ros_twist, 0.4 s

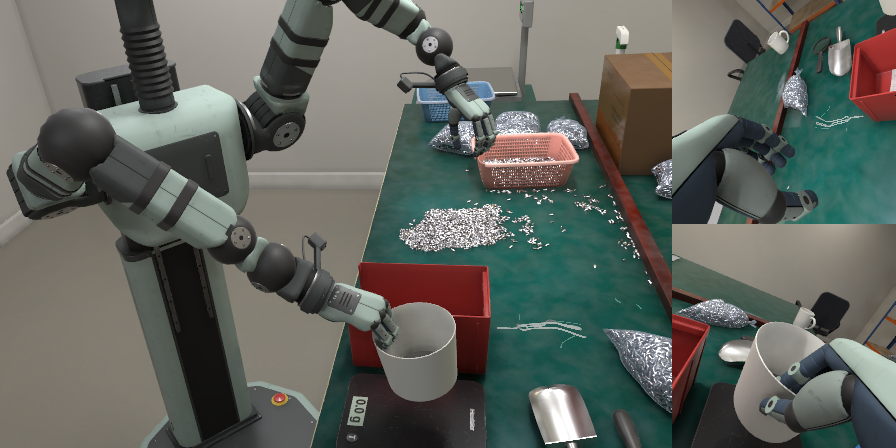R 535 124 910, 6 50 -86, 91 32 25, 0, tips 13 31 105, 18 41 105, 3 41 105, -11 42 103. L 329 488 1035, 0 0 -100, -100 -8 0, 36, tips 13 -15 104, 18 -64 106, 4 -63 105, -10 -64 102. Camera 1104 -302 1487, -74 46 -48, 56 82 -8

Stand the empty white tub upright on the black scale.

right_twist: {linear: {x: 0.005, y: -0.005, z: -0.103}, angular: {x: -0.13, y: -0.03, z: 0.04}}
right_gripper: {position: 0.000}
right_thumb: {thumb_x: 0.000, thumb_y: 0.000, thumb_z: 0.000}
right_index: {index_x: 0.000, index_y: 0.000, index_z: 0.000}
right_middle: {middle_x: 0.000, middle_y: 0.000, middle_z: 0.000}
right_ring: {ring_x: 0.000, ring_y: 0.000, ring_z: 0.000}
left_twist: {linear: {x: 0.000, y: 0.000, z: 0.000}, angular: {x: 0.00, y: 0.00, z: 0.00}}
left_gripper: {position: 0.036}
left_thumb: {thumb_x: 0.000, thumb_y: 0.000, thumb_z: 0.000}
left_index: {index_x: 0.000, index_y: 0.000, index_z: 0.000}
left_middle: {middle_x: 0.000, middle_y: 0.000, middle_z: 0.000}
left_ring: {ring_x: 0.000, ring_y: 0.000, ring_z: 0.000}
